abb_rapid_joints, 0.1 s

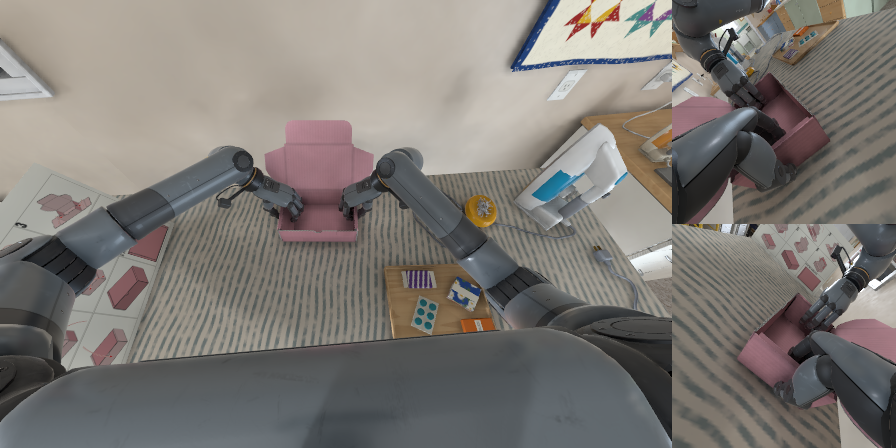R joints 20 28 -28 98 64 -78 -55, 510 -94 935, 2 0 -100, 2 100 1, 4, tips 17 38 123, 25 59 124, 6 58 123, -13 57 121. L joints 40 48 -54 93 94 -63 -63, 522 114 940, 0 0 -100, 14 99 0, 27, tips 17 -29 122, 26 -71 124, 6 -73 124, -15 -69 121. Torso joints 813. Base. Head -5 59. Camera 115 -7 1552, 51 -4 -86, -8 -100 0
T_ROB_R: MoveAbsJ [19.7,27.6,-27.7,97.6,63.8,-77.8,-54.9], vmax, fine, tool0;
T_ROB_R: g_MoveTo 4.0;
T_ROB_R: Set_thumb [17.0,37.9,122.5];
T_ROB_R: Set_index [24.6,58.6,124.0];
T_ROB_R: Set_middle [5.6,58.1,123.1];
T_ROB_R: Set_ring [-13.5,56.9,121.0];
T_ROB_L: MoveAbsJ [40.3,48.1,-53.5,92.5,93.7,-62.8,-62.6], vmax, fine, tool0;
T_ROB_L: g_MoveTo 26.9;
T_ROB_L: Set_thumb [17.4,-28.7,122.3];
T_ROB_L: Set_index [25.8,-71.3,124.2];
T_ROB_L: Set_middle [5.6,-72.8,123.6];
T_ROB_L: Set_ring [-14.6,-69.1,120.8];
Set_torso [813.3];
Set_base [0.0,0.0,0.0];
Set_head [-4.5,59.2];

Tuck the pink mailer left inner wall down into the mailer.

T_ROB_R: MoveAbsJ [19.9,27.4,-28.0,97.0,63.7,-77.6,-55.0], vmax, fine, tool0;
T_ROB_R: g_MoveTo 0.0;
T_ROB_R: Set_thumb [19.3,58.6,114.4];
T_ROB_R: Set_index [24.5,49.9,120.8];
T_ROB_R: Set_middle [5.6,54.0,122.2];
T_ROB_R: Set_ring [-13.5,54.9,120.0];
T_ROB_L: MoveAbsJ [40.4,47.9,-53.5,92.0,93.8,-63.0,-63.0], vmax, fine, tool0;
T_ROB_L: g_MoveTo 8.6;
T_ROB_L: Set_thumb [17.4,-32.7,121.3];
T_ROB_L: Set_index [25.3,-65.3,123.2];
T_ROB_L: Set_middle [5.6,-70.8,123.6];
T_ROB_L: Set_ring [-14.6,-68.7,120.8];
Set_head [-4.4,59.0];
